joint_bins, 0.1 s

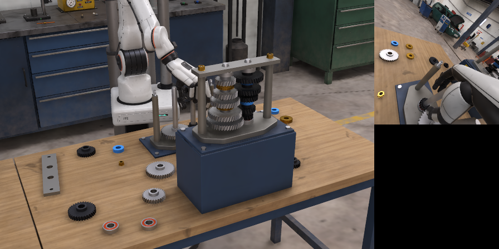R joints -14 -12 132 29 45 -83, 444 203 937, 0 0 -100, 55 83 0, 53, tips 21 29 176, 33 104 178, 9 103 178, -14 57 92, -30 55 82. Torso joints 425. Base. Camera 2159 -73 1676, -90 13 -43, 16 99 -2

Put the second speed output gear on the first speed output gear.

128 128 128 128 128 128 99 128 128 128 128 128 128 128 128 128 128 128 128 128 128 128 128 128 128 128
